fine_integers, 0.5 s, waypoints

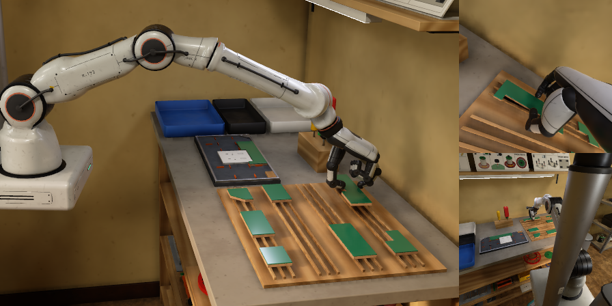R 911 24 43, 0 1 -100, 99 12 0, 18, tips 24 38 155, 25 93 157, 9 63 90, -14 61 80, -31 59 73. Base. Camera 531 -1602 726, 3 94 -34, 100 -2 3
91096,2428,4293,-20833,-23466,-67,1843,2376,3820,15513,2457,9255,15711,888,6331,9011,-1409,6057,8022,-3115,5926,7303,0,0,0

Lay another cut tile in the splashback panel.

85133,5791,6227,-24598,-19529,-1,337,2480,5021,15105,2622,8073,15278,886,6331,8996,-1421,6057,8005,-3122,5954,7187,-19,15,0
